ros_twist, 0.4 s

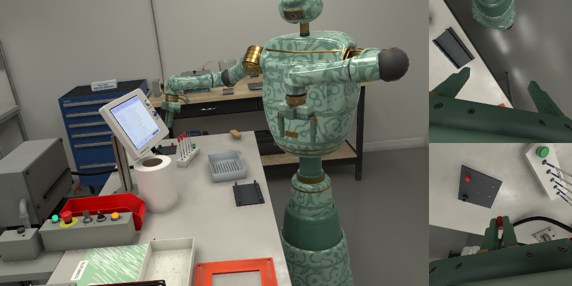R 229 -680 162, 33 -5 -94, 15 99 0, 10. L 321 134 273, 0 0 -100, 0 100 0, 110. Base. Camera 1387 789 769, -66 -66 -37, -67 73 -11

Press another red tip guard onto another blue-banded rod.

right_twist: {linear: {x: 0.008, y: 0.225, z: 0.042}, angular: {x: 0.00, y: 0.00, z: 0.00}}
right_gripper: {position: 0.000}
left_twist: {linear: {x: 0.000, y: 0.000, z: 0.000}, angular: {x: 0.00, y: 0.00, z: 0.00}}
left_gripper: {position: 0.110}
cmd_vel: {linear: {x: 0.000, y: 0.000}, angular: {z: 0.000}}
